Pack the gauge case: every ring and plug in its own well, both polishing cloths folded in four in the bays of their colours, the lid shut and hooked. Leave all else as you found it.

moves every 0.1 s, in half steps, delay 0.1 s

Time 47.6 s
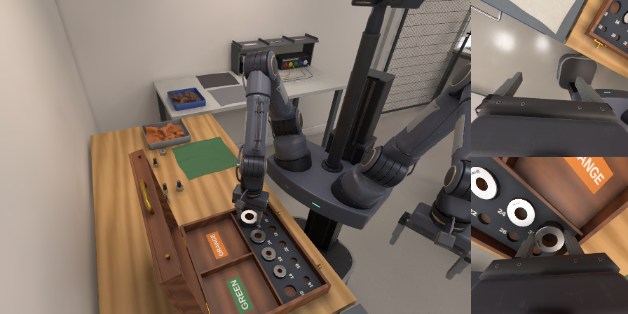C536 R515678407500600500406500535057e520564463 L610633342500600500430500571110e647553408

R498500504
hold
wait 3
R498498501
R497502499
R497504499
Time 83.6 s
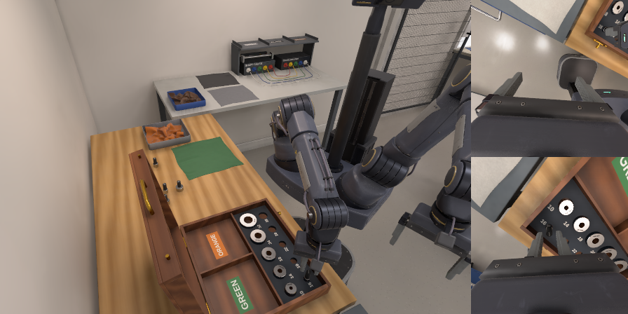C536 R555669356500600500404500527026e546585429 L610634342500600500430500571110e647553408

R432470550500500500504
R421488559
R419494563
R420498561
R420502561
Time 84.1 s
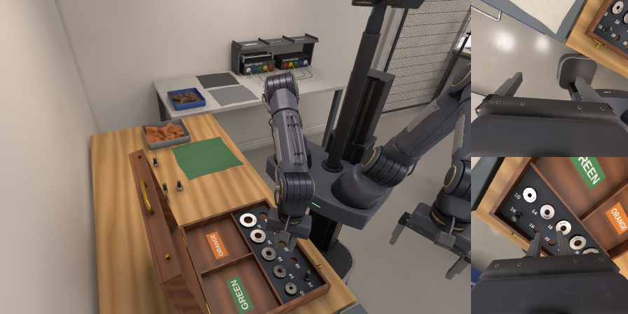C536 R536663370500600500404500526030e535574441 L610633342500600500430500571110e647553408

R416502562
R419500560
R420498561
R423498562
R420498561
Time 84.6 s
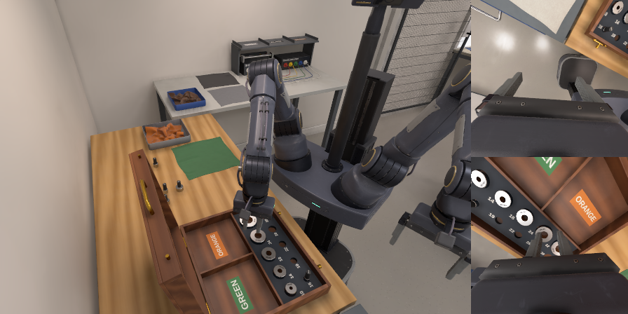C536 R514664387500600500404500526030e524568454 L610634342500600500430500571110e647553408

R417498564
R418500561
R419502560500500500504
R420504561
R418502565
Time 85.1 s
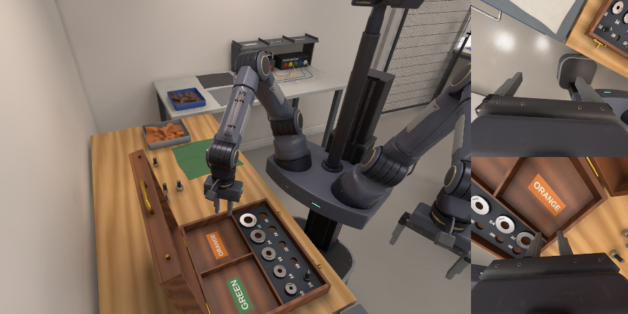C536 R489664405500600500404500526030e513566469 L610633342500600500430500571110e647553408

R417500564
R419500560500500500503
R418498561
R420498561
R422496560
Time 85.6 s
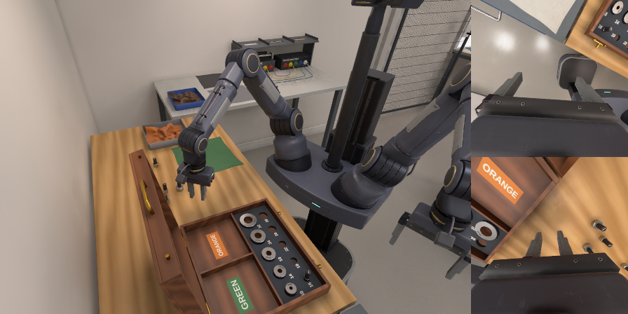C536 R468664420500600500404500526034e507567476 L610633342500600500430500571110e647553408

R425496561
R422498560
R421502559
R419502560
R425502557501500502505
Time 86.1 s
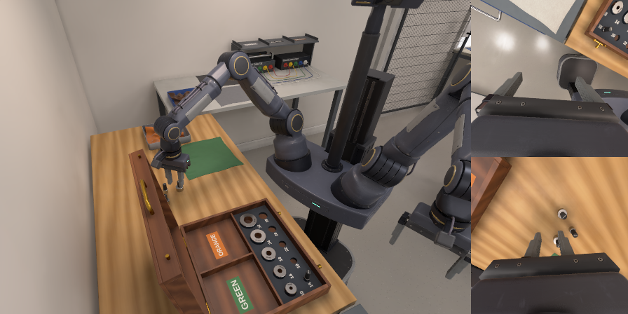C536 R446664437500600500403500526033e500570483 L609633342500600500430500571110e647553408

R440514547
R455528538
R478534521
R493528507498500501497
R501516502
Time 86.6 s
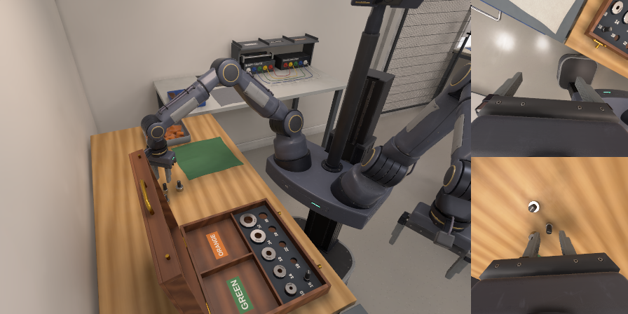C536 R434671446500600500403500526038e492577485 L609633342500600500430500571110e647553408

hold
R503498501500502500507
hold
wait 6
R502498499
hold
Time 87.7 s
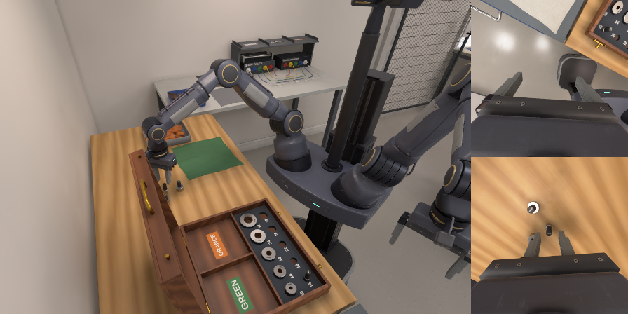C536 R434672446500600500404500527035e492578485 L609633342500600500430500571110e647553408

hold
hold
R502506503501498502503
R502514503501498502495
R501522502500500500500
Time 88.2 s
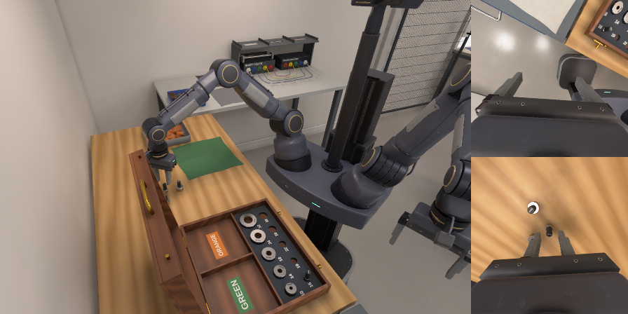C536 R434673446499600500403499526038e492578485 L609633342500600500430500571110e647553408

R501526502500500500490
R501528502500500500500
R503526501
R503518501
R501512502
